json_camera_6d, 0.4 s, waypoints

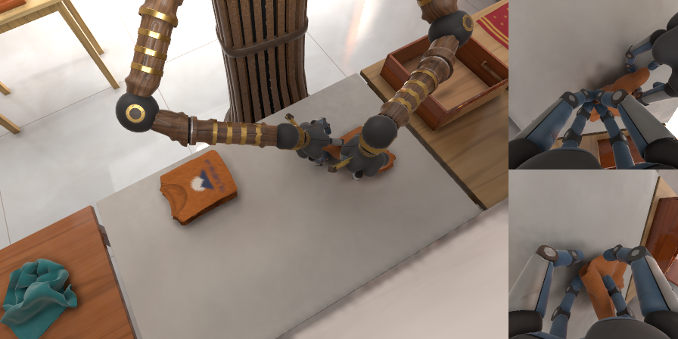R 263 -97 1190, 60 0 80, 80 7 -60, 59, tips 0 -38 179, 39 0 179, 0 41 179, -40 0 179. L 331 -6 1059, 10 30 95, -94 -29 19, 2, tips 0 11 180, 8 0 180, -2 -10 181, -18 -2 178. Base. Camera 1855, -7 -42 -90
{"right": {"position": [0.263, -0.097, 1.190], "rotation": [0.056, -0.998, -0.043, 0.797, 0.071, -0.600], "gripper": 0.059, "thumb": [0.000, -0.038, 0.179], "index": [0.039, 0.000, 0.179], "middle": [0.000, 0.041, 0.179], "ring": [-0.040, 0.000, 0.179]}, "left": {"position": [0.331, -0.006, 1.059], "rotation": [-0.330, 0.910, -0.251, -0.938, -0.286, 0.194], "gripper": 0.002, "thumb": [0.000, 0.011, 0.180], "index": [0.008, 0.000, 0.180], "middle": [-0.002, -0.010, 0.181], "ring": [-0.018, -0.002, 0.178]}, "base": [0.000, 0.000, 0.000]}

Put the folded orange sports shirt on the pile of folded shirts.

{"right": {"position": [0.265, -0.093, 1.189], "rotation": [0.056, -0.998, -0.042, 0.796, 0.071, -0.601], "gripper": 0.043, "thumb": [0.000, -0.028, 0.179], "index": [0.030, 0.000, 0.179], "middle": [0.000, 0.032, 0.179], "ring": [-0.031, 0.000, 0.179]}, "left": {"position": [0.331, -0.006, 1.059], "rotation": [-0.329, 0.910, -0.250, -0.938, -0.286, 0.194], "gripper": 0.000, "thumb": [0.000, -0.002, 0.172], "index": [-0.009, 0.000, 0.169], "middle": [0.000, 0.010, 0.169], "ring": [-0.004, 0.000, 0.171]}, "base": [0.000, 0.000, 0.000]}
